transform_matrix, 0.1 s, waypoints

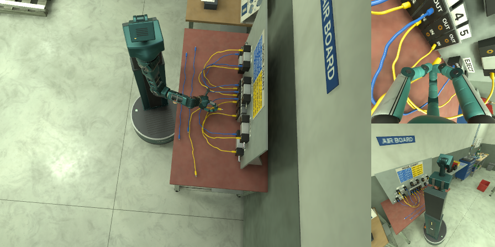R 312 402 129, 39 76 -52, 88 -14 45, 0, tips 0 -10 154, 5 3 152, -8 5 154. Base. Camera 973 -48 2122, -29 10 -95, 25 97 3
matrix: -0.268 0.881 0.390 0.312 0.635 -0.143 0.760 0.402 0.725 0.451 -0.521 0.129; gripper: 0.000; thumb: 0.000 -0.010 0.154; index: 0.005 0.003 0.152; middle: -0.008 0.005 0.154
base: 0.000 0.000 0.000

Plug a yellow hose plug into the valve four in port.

matrix: -0.280 0.907 0.314 0.305 0.628 -0.074 0.775 0.441 0.726 0.414 -0.549 0.100; thumb: 0.000 -0.001 0.149; index: -0.001 -0.001 0.148; middle: 0.003 -0.002 0.148
